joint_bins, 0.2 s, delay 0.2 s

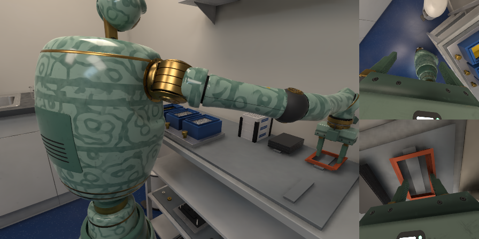R joints 70 65 -54 42 109 -106 28, 459 -672 41, 0 0 -100, -36 -93 0, 55. L joints 134 75 -109 123 147 -121 106, 380 345 219, 0 0 -100, 29 -96 0, 110. Torso joints 304. Base. Camera -368 -533 400, 80 50 -33, 53 -85 1

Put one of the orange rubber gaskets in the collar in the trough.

144 130 130 131 133 104 141 139 128 128 128 128 128 128 128 255 128 128 128 128
